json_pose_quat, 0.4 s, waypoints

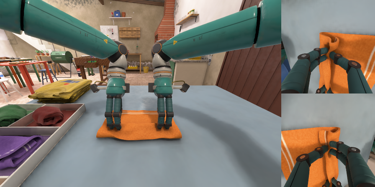R 457 -71 29, -42 0 -91, -91 1 42, 1, tips 0 -9 144, 12 10 145, -12 9 145. L 456 79 27, -44 0 -90, 90 -1 -44, 3, tips 0 11 144, 12 -8 145, -12 -10 147. Base. Head 0 24. Camera 200 0 251, 91 0 -41, 0 -100 0
{"right": {"position": [0.457, -0.071, 0.029], "rotation": [0.154, 0.687, -0.693, -0.152], "gripper": 0.001, "thumb": [0.000, -0.009, 0.144], "index": [0.012, 0.010, 0.145], "middle": [-0.012, 0.009, 0.145]}, "left": {"position": [0.456, 0.079, 0.027], "rotation": [0.161, -0.693, -0.684, 0.161], "gripper": 0.003, "thumb": [0.000, 0.011, 0.144], "index": [0.012, -0.008, 0.145], "middle": [-0.012, -0.010, 0.147]}, "base": [0.000, 0.000, 0.000], "head": [0.000, 0.422]}

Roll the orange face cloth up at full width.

{"right": {"position": [0.461, -0.071, 0.030], "rotation": [0.093, 0.698, -0.704, -0.096], "gripper": 0.015, "thumb": [0.000, -0.017, 0.145], "index": [0.012, 0.015, 0.147], "middle": [-0.012, 0.016, 0.147]}, "left": {"position": [0.460, 0.080, 0.029], "rotation": [0.100, -0.705, -0.695, 0.102], "gripper": 0.015, "thumb": [0.000, 0.017, 0.146], "index": [0.012, -0.016, 0.147], "middle": [-0.012, -0.015, 0.147]}}
